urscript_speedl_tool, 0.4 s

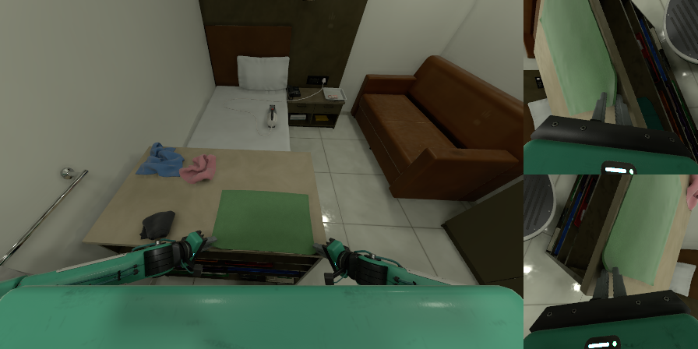R 211 685 211, -40 74 54, -44 -67 59, 9. L -193 684 233, 46 74 49, -51 67 -54, 16. Base. Head 0 50. Camera 1506, 0 77 64, 100 0 0

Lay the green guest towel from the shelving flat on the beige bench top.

speedl(in_tool([-0.001, -0.008, -0.017, 0.01, 0.00, 0.00]), a=5) # right
rq_move(214) # right
speedl(in_tool([0.002, 0.009, -0.018, 0.00, 0.00, 0.00]), a=5) # left
rq_move(211) # left
set_base([0.000, 0.000, 0.000])
set_head([0.00, 0.00])
